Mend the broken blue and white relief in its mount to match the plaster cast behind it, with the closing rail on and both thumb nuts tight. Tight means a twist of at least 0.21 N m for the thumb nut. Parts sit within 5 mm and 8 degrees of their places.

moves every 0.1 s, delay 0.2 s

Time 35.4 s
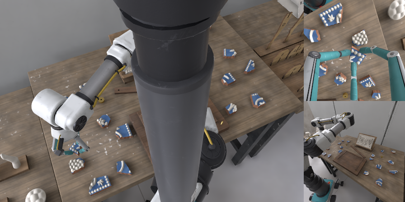C558 R428720338499600500412500547027t500484698i520509699m481509699e495637400

R502499500500500501500i483496495 B501489453
B501486441
B502483432
Rt500503499 B502482426
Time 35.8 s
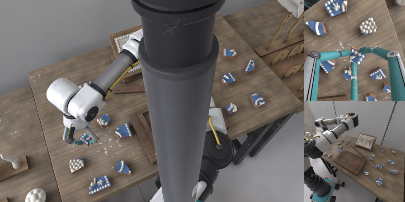C558 R437720350499600500417499556027t500484698i520510699m481510699e508637404

B502482422
B501482421
B501482423
Rm517496495 B501483428
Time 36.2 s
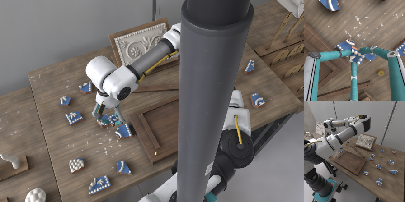C558 R461720371499600500431499573027t500484697i520510699m481510699e541638409

B502485435
Ri482496494 B502487445
Rt500502499 B501490458
B500493472
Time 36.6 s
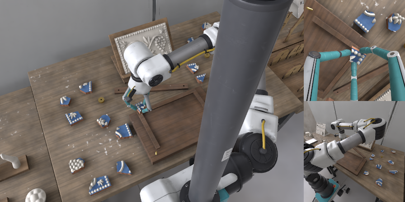C558 R486720384498600500447499585027t500484697i520510699m481510699e572637406

Ri482496495 B500497486
Rt500502500
hold
hold
